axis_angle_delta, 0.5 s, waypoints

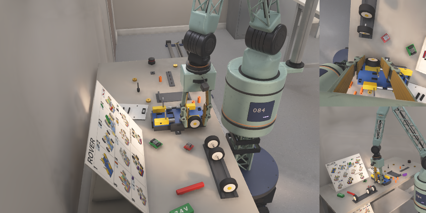R 323 -377 63, 0 0 -100, 1 -100 0, 66. Base. Camera 1238 -593 798, -81 6 -58, 10 99 -3

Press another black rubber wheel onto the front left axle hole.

position: 4.1 0.8 3.7; rotation: 0.98 0.18 -0.06 0.4; gripper: 6.9
base: 0.0 0.0 0.0
